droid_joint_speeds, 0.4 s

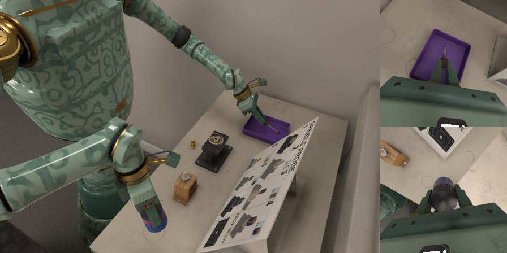R joints 58 65 -73 126 86 -98 -133, 394 -285 190, 25 -3 -97, 67 -72 20, 52. L joints 33 39 -50 82 34 -54 -119, 572 308 59, 67 2 -75, 4 -100 1, 12. Torso joints 467. Base. Camera 587 -573 755, -25 70 -67, 94 35 1

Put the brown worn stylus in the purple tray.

[0.00, 0.00, 0.00, 0.00, 0.00, 0.00, 0.00, 0.62, -0.14, -0.04, 0.06, -0.03, -0.14, 0.10, -0.01, 0.90, -0.001, 0.000, 0.000, 0.000]
